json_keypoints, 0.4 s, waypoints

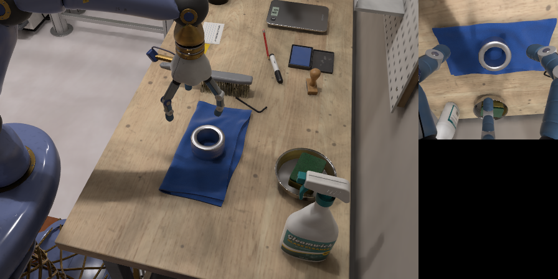R 230 -467 1078, 0 0 -100, 80 -60 -1, 111, tips 0 -63 146, 55 31 147, -55 32 147. Camera -402 -661 1723, 63 15 -76, 24 -97 1
{"arm": {"points": [230.7, -467.5, 1198.3, 178.0, -427.9, 1078.7, 282.5, -506.4, 1078.0], "thumb": [0.0, -63.2, 146.3], "index": [55.0, 31.4, 146.6], "middle": [-55.1, 31.7, 146.8]}}

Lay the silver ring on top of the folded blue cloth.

{"done": true}
